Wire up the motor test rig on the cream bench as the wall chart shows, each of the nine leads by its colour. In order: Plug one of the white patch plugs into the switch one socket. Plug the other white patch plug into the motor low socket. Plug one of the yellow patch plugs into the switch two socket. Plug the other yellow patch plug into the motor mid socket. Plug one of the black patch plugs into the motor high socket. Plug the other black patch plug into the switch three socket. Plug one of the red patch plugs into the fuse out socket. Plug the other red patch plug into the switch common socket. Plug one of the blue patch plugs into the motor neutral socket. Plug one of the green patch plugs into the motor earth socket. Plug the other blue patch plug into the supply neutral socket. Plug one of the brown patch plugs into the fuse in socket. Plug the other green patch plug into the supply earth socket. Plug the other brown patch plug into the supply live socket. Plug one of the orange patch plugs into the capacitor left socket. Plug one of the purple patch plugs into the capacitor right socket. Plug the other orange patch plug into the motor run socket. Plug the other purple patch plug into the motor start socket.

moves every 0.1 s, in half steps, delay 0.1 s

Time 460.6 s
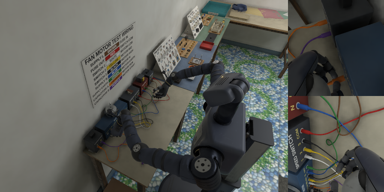C545 R521755512417508445504600508011t517529606i517565608m507544574r490541566l479538559e629690514 L452781445481585550539460583000t518464606i519444608m506455563r490457556l478458551e500717370

L484500504
L483502505
L483500505
L484500504
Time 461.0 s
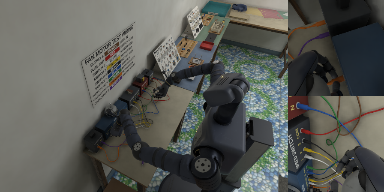C545 R521754512417508445504600508011t517529606i517565608m507544574r490541566l479538559e629690514 L450781446481585550538460583000t517464606i519444608m506455563r490457556l478458551e500717371

L483500505
L481502507
L480502508
L477502508
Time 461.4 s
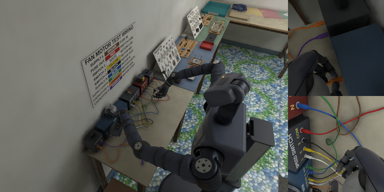C545 R522754512417507445504600508011t517529606i517565608m507544574r490541566l479538559e629690514 L450781446481585550538460583000t516464605i519444608m506455563r490457556l478458551e501716373

L477502508t505480488
hold
hold
hold
L486502503
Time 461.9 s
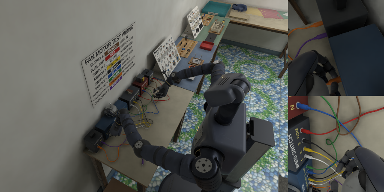C545 R522754512417507445504600508011t517529606i517565608m507544574r490541566l479538559e629690514 L449781446481585550538460583000t513464605i518444608m506455563r490457556l478458551e502716374

L490502501
L493502501
L496500498
L499500499
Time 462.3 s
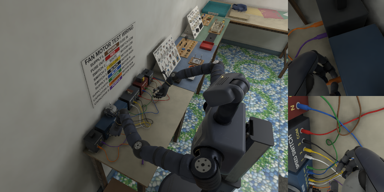C545 R521755512417508445504600508011t517529606i517565608m507544574r490541566l479538559e629690514 L449781446480585550538460583000t514464605i518444608m506455563r490457556l478458551e501716373

L502502496
L504502496
L506500494
hold
